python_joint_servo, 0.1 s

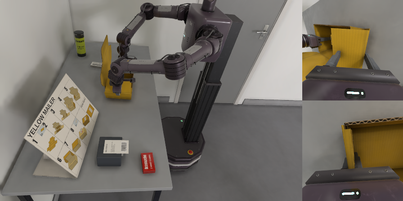R joints 85 21 -115 76 -63 1 150, 520 -120 26, 0 -1 -100, 7 100 -1, 9. L joints 82 46 -101 79 -52 29 124, 537 155 110, -4 -59 -81, 6 80 -59, 76. Torso joints 775. Base. Camera 498 1140 855, -13 -75 -64, -99 8 11
right.servo_j([1.478, 0.369, -2.005, 1.322, -1.096, 0.018, 2.618])
right.gripper.move(0.009)
left.servo_j([1.428, 0.806, -1.771, 1.383, -0.916, 0.502, 2.158])
left.gripper.move(0.076)
torso.move(0.775)
base.move(0.000, 0.000, 0.000)

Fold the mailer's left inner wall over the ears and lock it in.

right.servo_j([1.463, 0.363, -2.011, 1.304, -1.084, 0.025, 2.609])
right.gripper.move(0.008)
left.servo_j([1.484, 0.738, -1.800, 1.442, -0.941, 0.388, 2.265])
left.gripper.move(0.070)
torso.move(0.771)
